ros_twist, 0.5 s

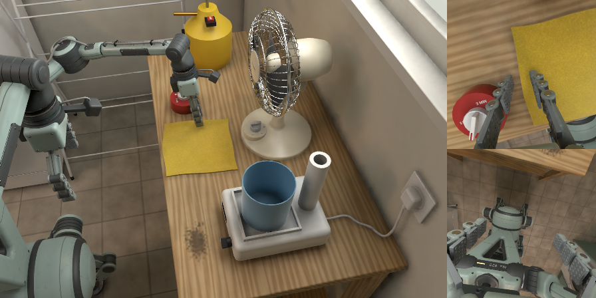R 400 -77 1064, 0 0 -100, 0 -100 0, 116. L 691 257 823, 15 -8 -98, -9 -99 7, 32. Camera 600 -577 1678, 13 62 -77, 98 -20 0

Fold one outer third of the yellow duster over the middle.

right_twist: {linear: {x: 0.000, y: 0.000, z: 0.000}, angular: {x: 0.00, y: 0.00, z: 0.00}}
right_gripper: {position: 0.116}
left_twist: {linear: {x: -0.002, y: -0.013, z: 0.000}, angular: {x: 0.01, y: 0.00, z: 0.00}}
left_gripper: {position: 0.014}
